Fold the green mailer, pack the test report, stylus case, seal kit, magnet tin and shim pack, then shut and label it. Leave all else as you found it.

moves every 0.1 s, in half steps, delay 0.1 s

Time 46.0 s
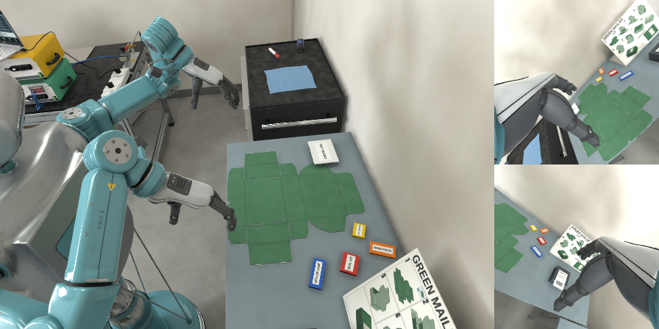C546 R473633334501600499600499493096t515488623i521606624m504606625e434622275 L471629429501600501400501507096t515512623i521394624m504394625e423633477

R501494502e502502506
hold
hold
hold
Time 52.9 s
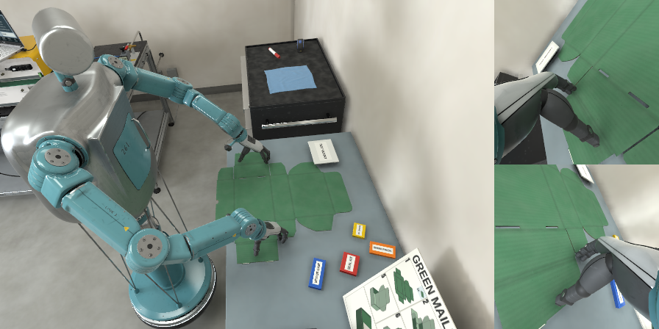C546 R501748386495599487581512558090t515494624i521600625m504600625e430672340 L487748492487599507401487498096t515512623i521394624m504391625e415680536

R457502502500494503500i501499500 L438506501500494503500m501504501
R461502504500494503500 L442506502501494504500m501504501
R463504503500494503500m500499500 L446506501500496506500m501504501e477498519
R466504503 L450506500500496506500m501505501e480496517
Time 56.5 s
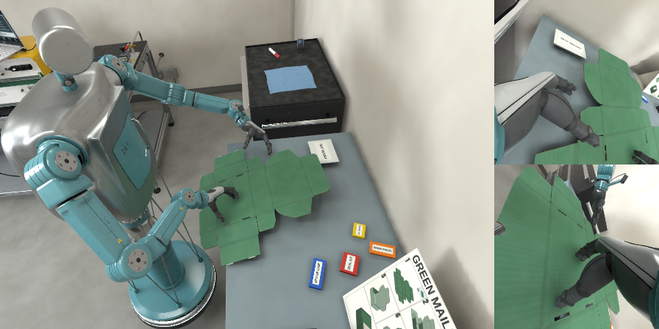C546 R465748430549587494542482589092t513493624i521599625m504599625e410693344 L495736499497534406411457487096t515512623i521394624m504394626e407685537

Rt504503501 L512502440
Rt505503501 L513500423
L512498422
Rt505504501i501499501 L512498424
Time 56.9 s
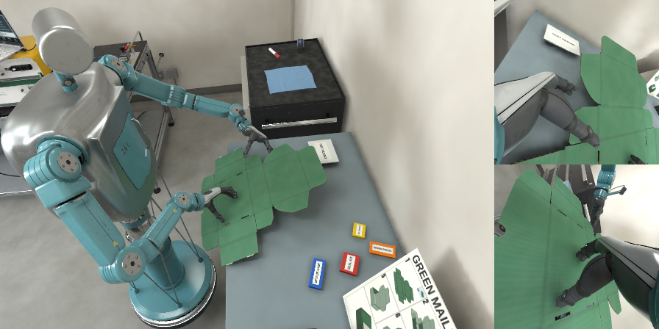C546 R464748429555583494541479589091t513494624i521600625m504599625e406695344 L497736487497534406411457487096t515512623i521394624m504394626e408687533

R503508497501500502500t506504501 L511502430e514502480
R509508498500500513500 L506502455
R512510498498500528500 L501500483
R513512500496500538500t506504501 L500500497
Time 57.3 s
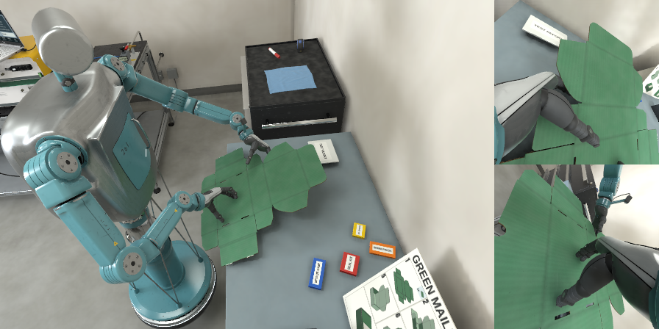C546 R464748429552585494542480589091t514494624i521600626m504599625e408694344 L498736475498534406411457487096t515512623i521394624m504394626e410687530

R513512500491500539500
R511514501481502537500
R510516502472502535500 L500496500500500497500
R506516500475502524500t497498500i502499500 L482472500503500485500
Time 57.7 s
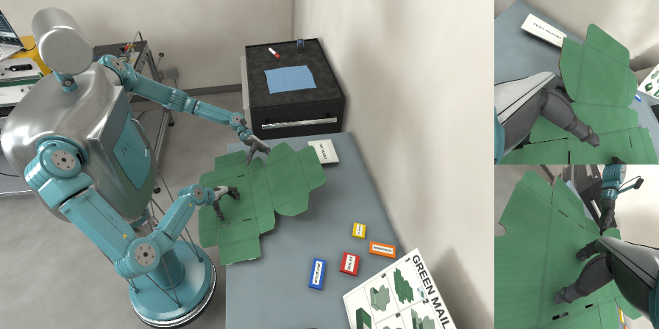C546 R466748430530595490544495590088t519497625i520599626m504599625e420687346 L498736475497534406411457487096t515512623i521394624m504394626e410687530

Rt496497499 L456446495507500471500
Ri504500500 L427436491506500464500
R495520494490500501500i504500500 L407440487506502464500i502502501
R490522498482498481500 L398458485504502471500
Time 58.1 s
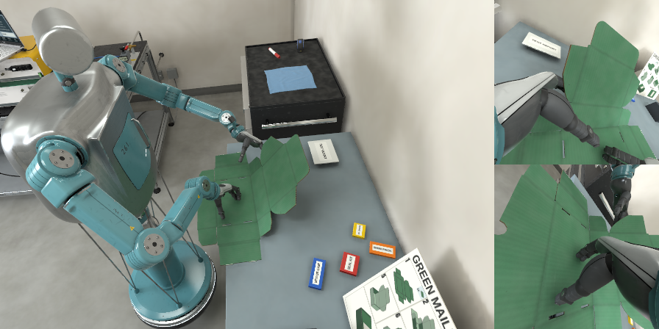C546 R466748430522596483545505589089t516495625i519599625m504599625e425685350 L490728474504537407405473485096t515512623i520393624m504394626e399687540

R486522502471496459500i504499500e481528527 L392476481500502479500e425476551
R483524501466498448500e474536535 L392496479500502484500i501503501
R484524500467498449500i505499501 L395516479500502487500i501503501
R489522499477498470500i506499501 L405542478499502490500
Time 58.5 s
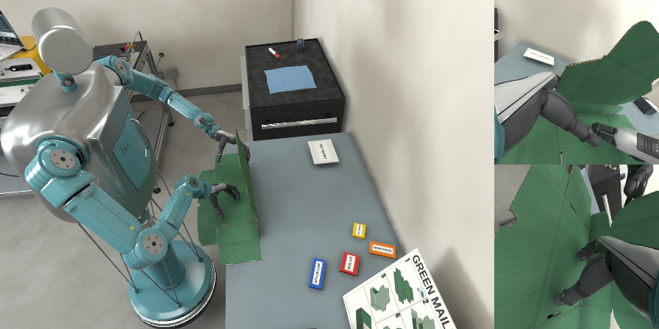C546 R465748431547584473544504589090t516494624i519599625m504599625e421690353 L468723472510538408402490485096t515512623i522394624m504392625e382683551

L418560481501502492500i500499500m501504500e489486512
R499516496491500502500 L447552490500502494500i499498499m501505500
L472532492500502497500
Ri508499501 L489520496m498510502
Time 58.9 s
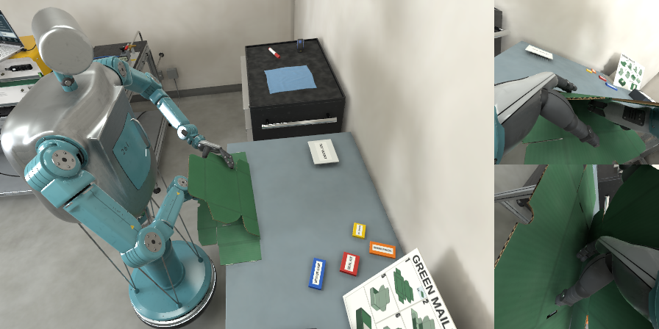C546 R465748431559574468545504589090t516494624i518599625m504599625e418693356 L451732469514537408401498485096t515512623i522395625m506387623e377681553

Lm497513503
Li499497499m496515503
Ri509499500 Lm496517504
Li499497499m496518504
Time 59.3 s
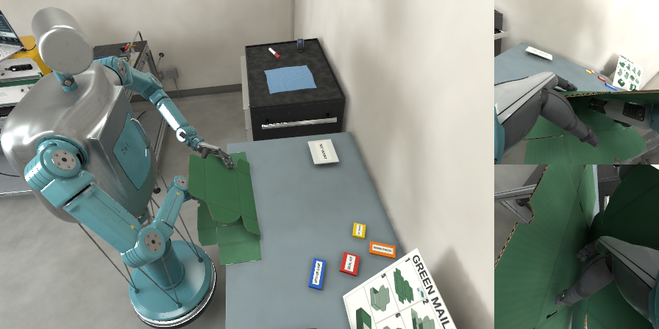C546 R465748431559574468545504589090t516494624i518599626m504599625e418693356 L451733469514537408401500485096t515512623i522396625m508385623e377681553

Ri510499500 Lm495520504
Ri510499500 Lm495521504
Ri510499500 Li500501500m495522504
Ri510499501 Lm495522503
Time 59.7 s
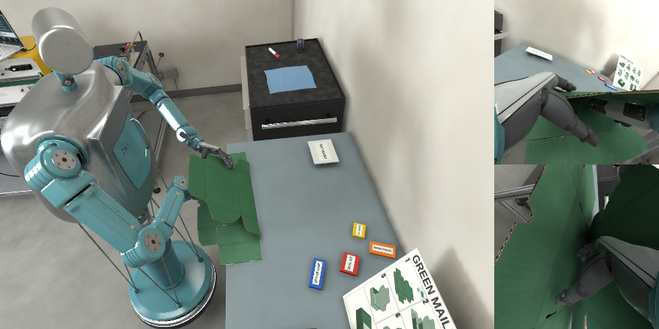C546 R465748431560573468545503589090t516494624i520599625m504599625e418693356 L451733469515537408401501484096t515512623i521393624m507388624e377681553

Lm494522503
Ri510499501 Lm494523503
Lm494524502
Lm495524502
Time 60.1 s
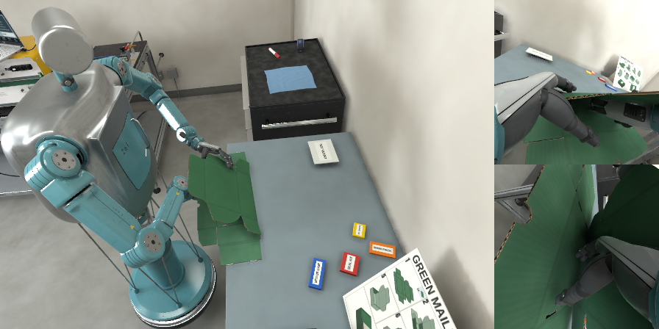C546 R465748431560573468545503589090t516494624i521599626m504599625e418693356 L451732469515537408401501484096t515512623i521395624m505390624e377681553

L496508495m495524502
Ri510500500 L520484502500504513500m496524502
L547458512500504518500m496524502
L564450538507502518500m498520501
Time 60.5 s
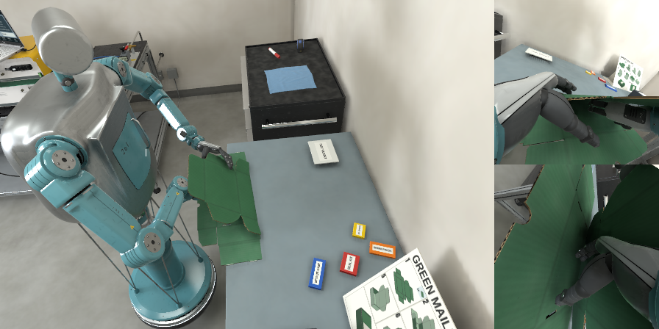C546 R465748431560573468545502589090t516494624i521599626m504599625e418693356 L453731469514538408401500485096t515513623i521394624m502396626e377681554

R498518494 L564460563516502515500m499510500
R496510493495500504500 L552472582527502514500m499503500e509464526
R496502493500500503500i509499500 L540482590537504510500m500497500e504464526
R495498494501498502500 L523500583547504510500m500493500e503470519
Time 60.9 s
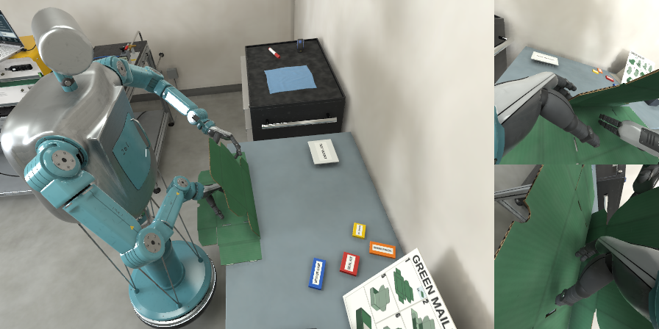C546 R465747431560574468545502589090t516494624i523600626m504599625e418693355 L464723481508549413401491486094t515513623i521394624m500414627e380675558

R495496497500498500500 L516510571551504507500m504484499
R496498498i501498500 L509510545535502504500m504484498
R500500500498500501500i499499500 Lm503488498
Ri497499500 L501502502503500500500
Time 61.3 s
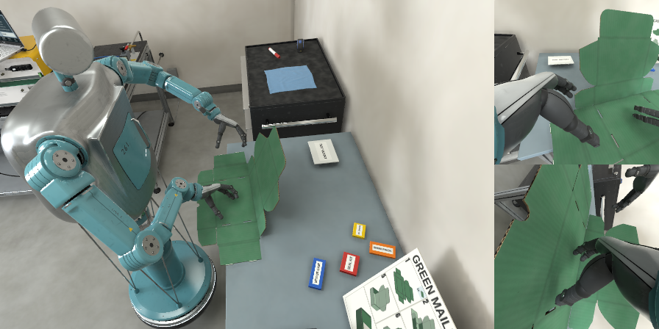C546 R464746430560574470545500590090t516494624i530599625m504599625e417692354 L468725496503573432402490485096t515512623i521394624m503399626e381670561

Ri497500500
Ri494501500
Ri495501500
R500498500t500506500i496494500m500495500 L498500501509508498500t500491501i500510501m500506500
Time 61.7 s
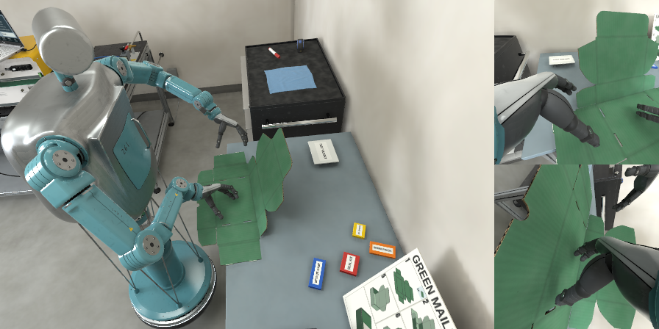C546 R464747430560574470545501589090t516494624i525599625m504599625e417692354 L468725496503574433402491485096t515512623i521394624m504394625e381670560

R500494500t500512500i498488500m500490500 L500498506526526494500t500485501i500515501m500512500
R508492501500488506500t499513500i499488500m500488500 L499498508538540492500t500485501i500515501m500513501
R522496505501462517500t499512500i500489500m500488500 L496500508542544491500t500488500i500513500m500513500
R533498508504444526500t500512500i500488500m500488500 L490502506542544488500t500487500i500513500m500512500
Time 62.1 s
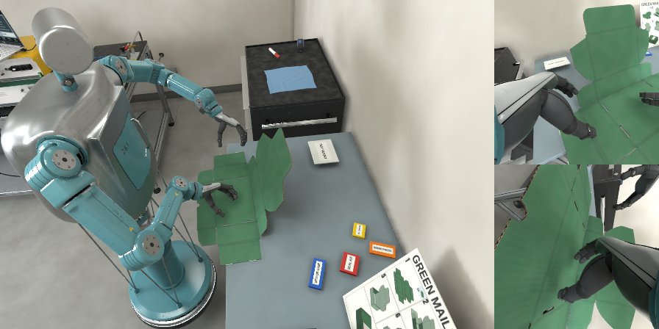C546 R465745431560575471542502591069t515505624i521588625m504590625e418691353 L467725497496584446400496500077t515499624i521409625m504405625e384668561

R535496510504444533500t500511500i500489500m500488500e580410474 L483504504541544486500t500487500i500512500m500512500
R531494508505454537500i500496500m500498500e585402496 L480504504536542487500t500489500i500505500m500512500
R525494508504466536500t500498500i500499500m500499500e582398517 L479506503532536488500t500497500i500505500m500505500
R519496507504474533500t500501500i500498500m500497500e578392539 L480506501528532487500t500498500m500505500
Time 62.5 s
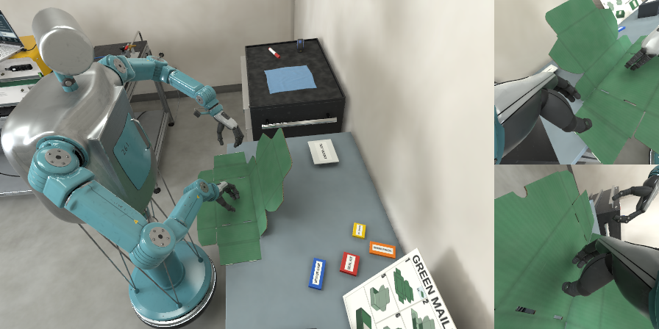C546 R471746433549587494505504600044t515518624i521576626m504577626e433675348 L464726499492596475405500531047t515484624i521423625m504420625e388665562

R514498504503484529500t501509499i500492499m500495499e563406546 L482506500522526489500i500502500m500501500
R513496500503494521500t500501500i500499500m500499500 L484504500515518493500t500491498i500506499m500504499
R504500499500496518500t499500500i500501500m500499500e530446538 L489504499509512495500t500498500i501500500m500502500
R500500500500496516500t500497500 L489502499509512495500t500494500i500504500m500503500
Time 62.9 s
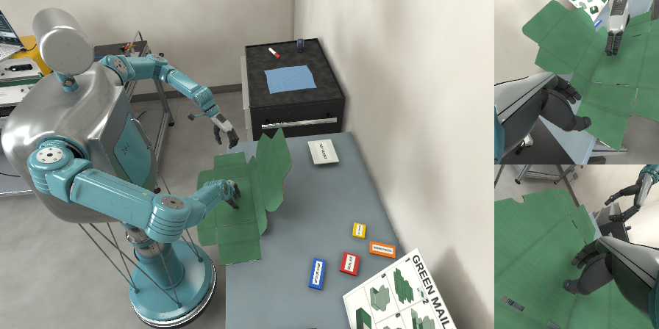C546 R474745435531595502491501600036t516522624i521572625m505575625e446656355 L460728500497600492413501549040t515480624i521427625m504424625e387664563

R506500500500500513500e515470530 L489504499509512495500t500503501i500497501m500500501
R511498501499500511500 L487504500509512495500
R506500500500498516500 L484504500510514494500
R502512499500498521500 L476508499518524487500
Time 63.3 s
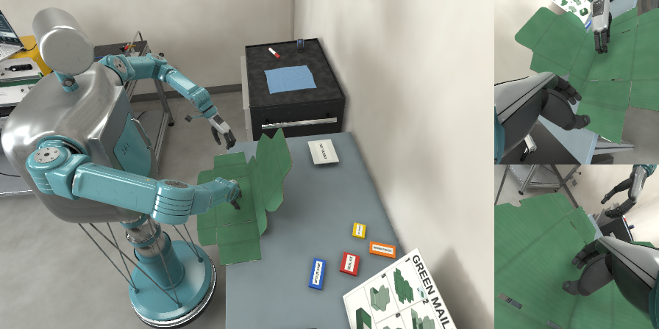C546 R475745435520598502490500599040t515519624i521574625m505574625e447654359 L457728501501600500418500557039t515480625i521426626m504426626e386663563

R503522497499500524500 L467514499521532482500
R500532500499500517500 L460518500523538478500
R498534501 L455518496522540476500
R496528498t500501500 L441518480519544476500
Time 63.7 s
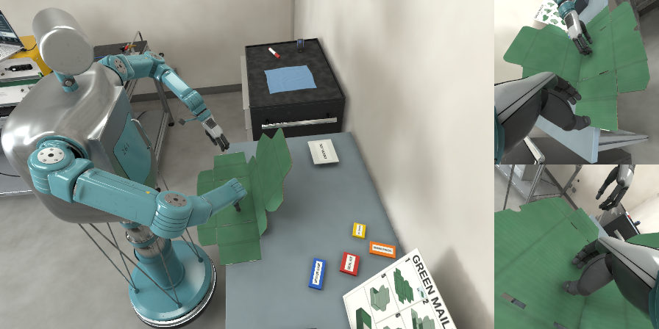C546 R475749435507600502489499599041t515518624i521572625m505574625e445662361 L450731501516598514434501575040t515480625i521426626m504426626e382661565

Ri500503501 L428524459516546473500
Rt500503501 L419530432514548473500
Rt500504501i500504501 L414536411512548471500
Ri500505501 L416538398511542470500
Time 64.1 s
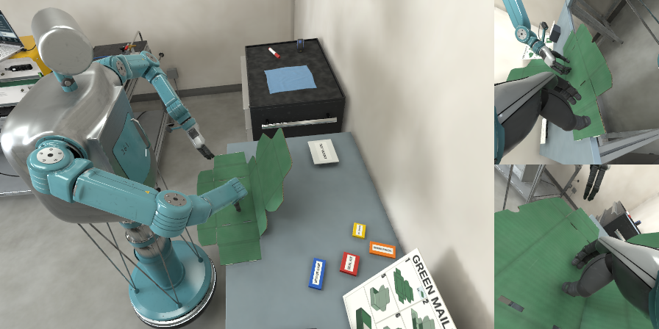C546 R475749435507600502489499599041t515517624i521571625m505574625e445662361 L437736493537591516459501591040t515480625i521426626m504426626e377663565

Rt500504500i500505501 L423542394508530469500
Rt500504500i500506501 L439548394508516469500
Rt500505500 L457556403508506472500
Ri500506501 L475554427504502483500
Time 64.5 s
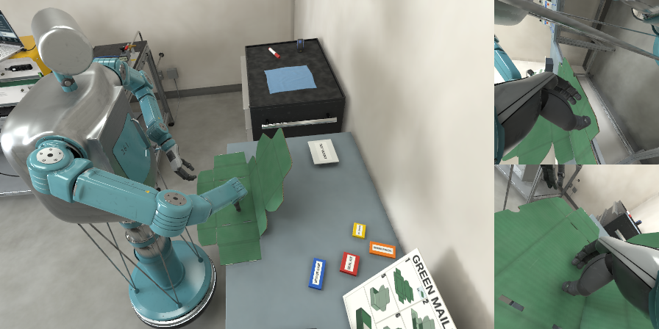C546 R475749435507600501489500599041t515518625i521572625m505574625e445662361 L422744471560579511481501598040t515480625i521426626m504426626e366682553

Ri500507501 L492552457501500492500
R497528497t500505500 L510548484
L523544499
Ri500507502 L535522507
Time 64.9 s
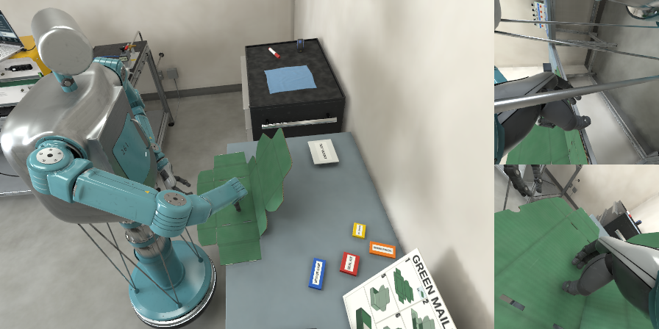C546 R475749435507600501489500599040t515519625i521573625m505574625e445662361 L419755460567574512481501598040t515480625i521426626m504426626e358692540

L539500509
L531478505500500503500
Ri500508501 L524464506500500506500
Rt499505499 L522450513499500508500
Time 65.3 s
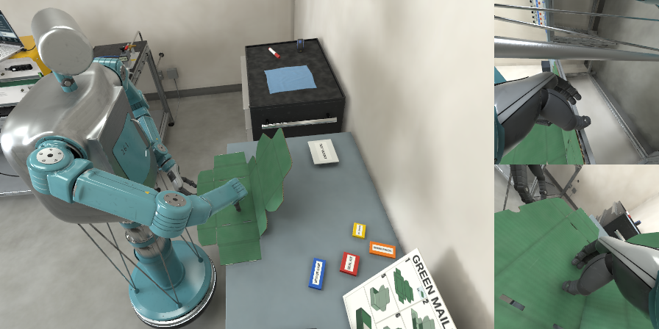C546 R475749435507600502489499599040t515519625i521573626m505574625e445662361 L425756461566574512481500598040t515480625i521426626m504426626e363693540

Rt499505499i500508501 L530442519498500513500
Ri501508501 L539438522494500521500
L549440521493500529500m499500500
L565450515493498532500m498500499
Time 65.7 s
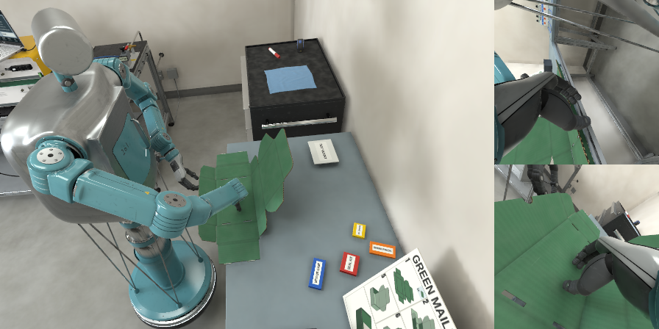C546 R476749435507600502490498599039t516521624i520575626m505574625e445663361 L429746464558581510482500598040t515480625i521426626m505425626e373688548

Rt499502500i502506501 L577464508495498531500m498502499
L586484506496498527500m498502499
Rt498501500i503505500 L585500504495498522500
L572512504497498515500
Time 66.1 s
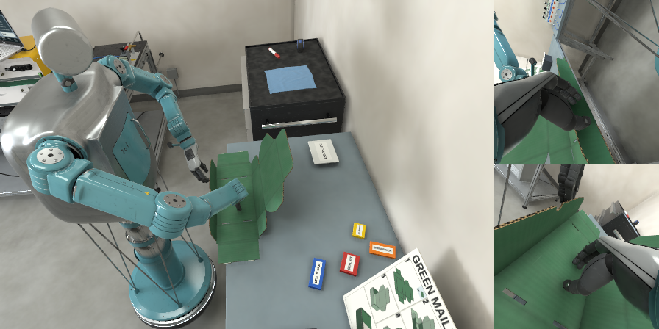C546 R476749435508600503490498599039t516521624i520576626m505574625e445663361 L442738466540591507482500598040t515481625i521426626m504426624e392681550

Rt498500500 L555516506498498510500
Rt498500501i503503501 L531512505e523492493
Rt498500501 Lm499497502
Rt498500501i502502501
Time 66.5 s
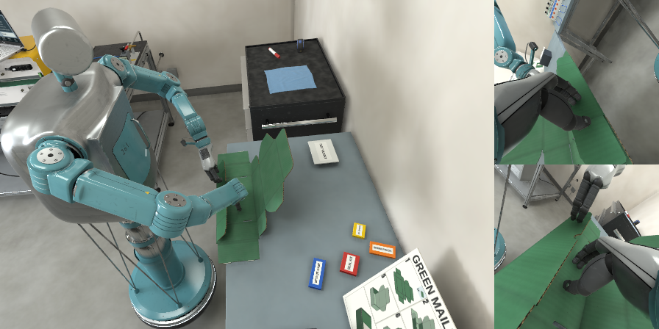C546 R476749435507600502490499600039t515521624i521576625m505574625e445662361 L452740466532594506482500598039t515481625i521426626m504427624e401678548

Rt498499501 L507502502m500497502
Rt498499500
Ri501502501
Lm500496501
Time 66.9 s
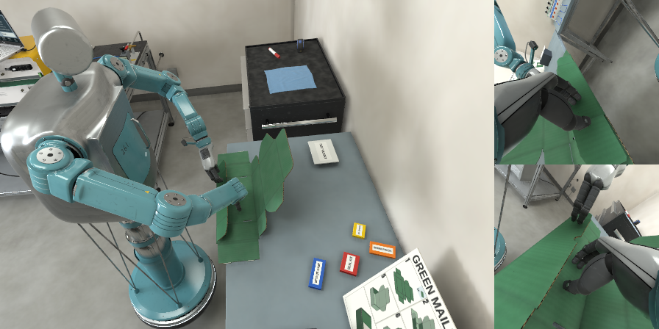C546 R475749435507600502490499600040t515520625i522576626m505574625e445662361 L452740467533594506482500598040t515481625i521426626m504427625e401678548

Ri501502501
hold
Ri501502500 Lm499495501
hold
Rt499499500i501501500
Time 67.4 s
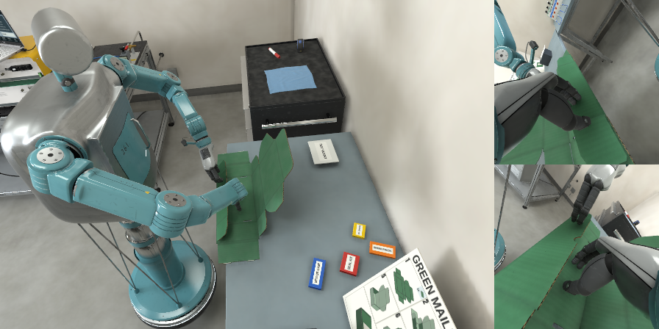C546 R475749435507600502490498599040t515520624i521575626m505574625e445663361 L452740467533594506482500598040t515481625i521426626m504427625e401678548

hold
L496500498
L462490496502500493500
L427486494504500483500
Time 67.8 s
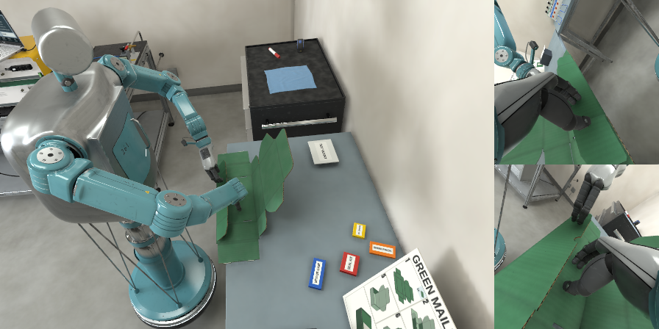C546 R475749435507600502490499599040t515519624i522575625m505574625e445662361 L451740466533594506482500598041t515481625i521426626m504425625e398679549

L411500497505500475500
Rt499499501i500500501 L412516504505500475500
L423522526500500494500m501502500
L441518542498500513500m501503500
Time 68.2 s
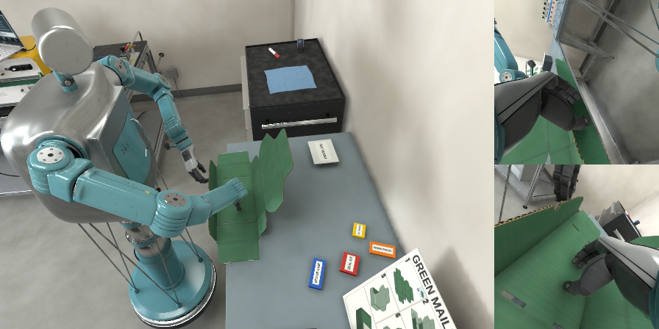C546 R475749435507600502490499599040t515519624i521575625m505574625e445662361 L435740466547588508482500598042t515481625i521426626m503422626e385682551

L469512532497500515500
Rt500500501
Lm500501500
hold
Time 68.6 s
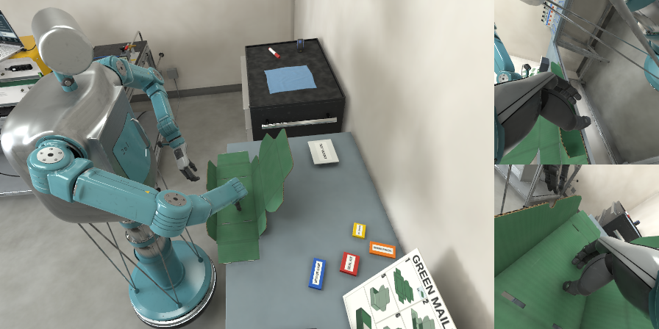C546 R475749436507600502490499599040t514519625i521574626m505574625e445662361 L427742472541591507482501598041t515481625i521426626m504425626e380677556

Rt501499500i501500500
hold
L506502500
hold
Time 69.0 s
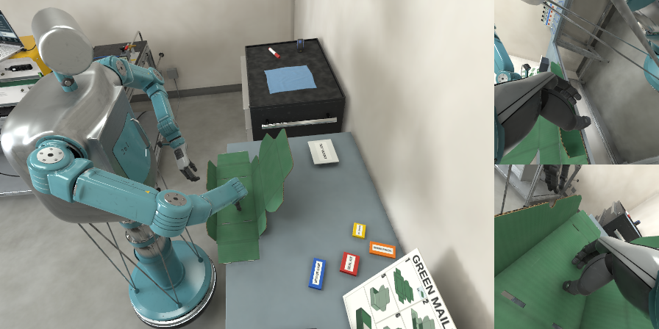C546 R475749435507600502490499599040t515519625i521575625m505574625e445662361 L427742472540591507482500598040t515481625i521426626m504426626e380677556

hold
L506502498500500497500
L526498491502506487500
L548492483503510479500
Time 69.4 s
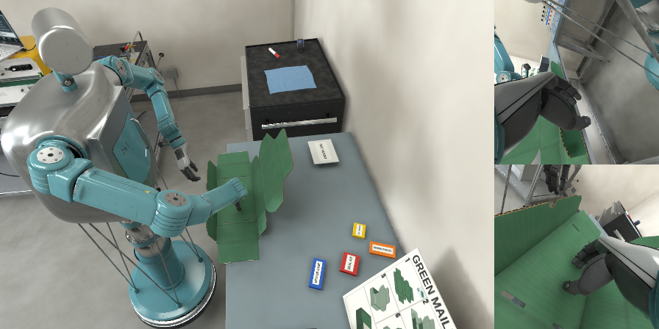C546 R475749436507600502490499599040t515519624i521575625m505574625e445662361 L428743472542590507482500598040t515481625i521426626m504426626e380677556

L567484483502508490500
Rt501500500i500499500 L579478488499504508500
L586482493497500521500
L587492497497500524500m500499500
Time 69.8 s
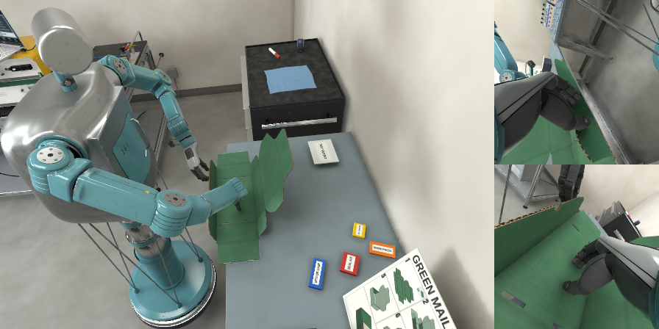C546 R475749436507600502490499599041t515519624i521575625m505574625e445662361 L444739469543590506487500599039t515481625i521426626m505427626e393677553

L575506499497500521500m499498500
L558516500499500514500
L533516501498498507500m499497500
R495528494t502500501 L514508501
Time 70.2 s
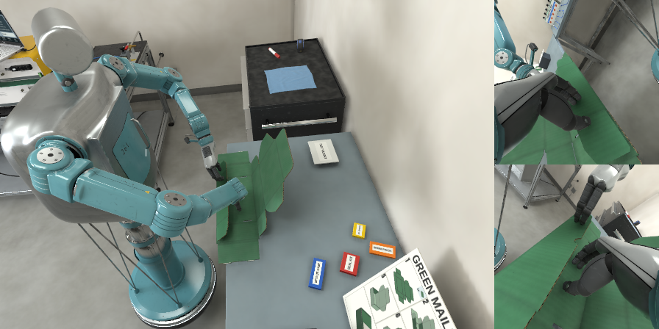C546 R475749435507600502490499599041t515519624i521575625m505574625e445662361 L455740468532595504487500599039t515481625i521426626m504428624e404675549

Lm499496501
hold
Lm499496502
Rt502501500 Lm499495502
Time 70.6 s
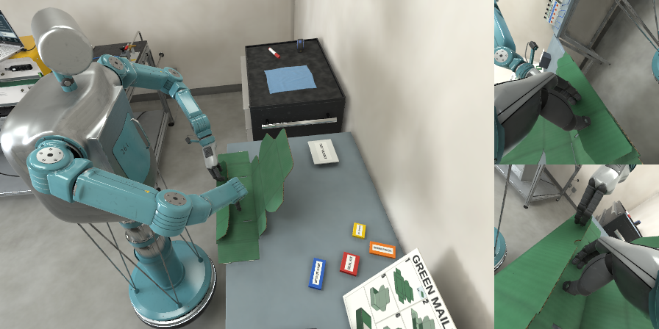C546 R475749436507600502490499599041t515519625i521574625m505574625e445662362 L455740468532595504487501599039t515481625i521426626m504427624e404675549

hold
Lm499494502
Rt503501500i501500501
hold
Rt503502500 Lm498493503
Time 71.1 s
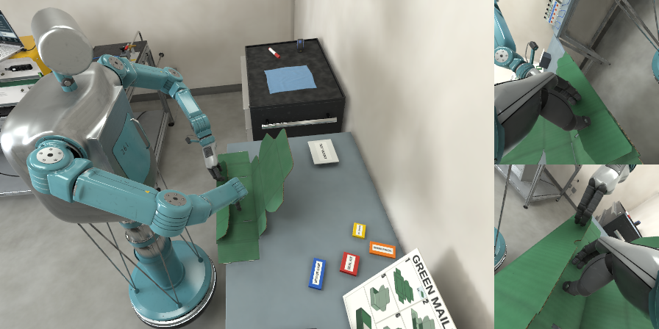C546 R475749436507600502489499599041t515518624i521574625m505574625e445663362 L455740468532595504487501599039t515481625i521426626m504427624e404675549

hold
hold
L501502502502500499500m499493502
L472492501502500493500
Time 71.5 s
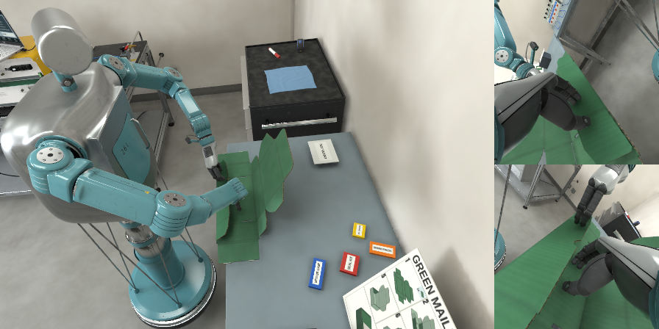C546 R475749436507600503489498599041t515518624i521574626m505574625e445663361 L455740468533594504487501599040t515481625i521426626m504427625e404675549

Rt502503501 L438484501503498485500m499493502
L415498504503498476500m500496501
L411516510504500473500m500499500
L421526528501500492500m501503499
